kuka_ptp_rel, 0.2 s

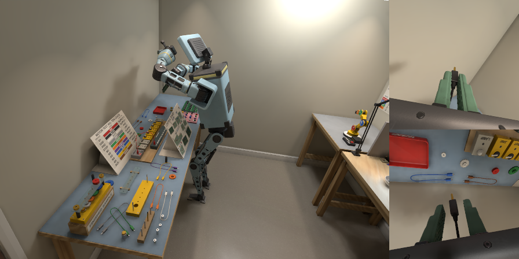R joints 105 44 -86 124 65 -72 53, 479 -107 288, 47 28 -84, -50 87 1, 32. L joints 125 7 -73 92 47 -62 -111, 538 -146 616, 77 -58 -25, -57 -81 15, 11. Torso joints 474. Base. Camera -293 1702 995, 20 -85 -49, -96 -28 8

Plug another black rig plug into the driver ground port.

R: PTP_REL {A1 -0.01, A2 -0.09, A3 0.00, A4 -0.07, A5 -0.01, A6 -0.03, A7 -0.04}
R: GRIP(0.0)
L: GRIP(0.0)
